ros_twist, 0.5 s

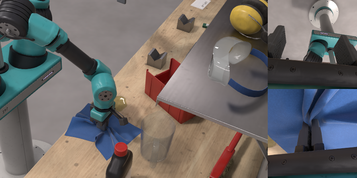R 611 -107 914, -1 0 -100, 2 -100 0, 3. L 463 295 1245, 0 0 -100, 0 -100 0, 94. Camera 1182 -1030 2061, -33 68 -66, 86 50 8

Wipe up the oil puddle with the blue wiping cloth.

right_twist: {linear: {x: -0.028, y: 0.169, z: -0.002}, angular: {x: 0.00, y: 0.00, z: 0.00}}
right_gripper: {position: 0.001}
left_twist: {linear: {x: 0.000, y: 0.000, z: 0.000}, angular: {x: 0.00, y: 0.00, z: 0.00}}
left_gripper: {position: 0.094}
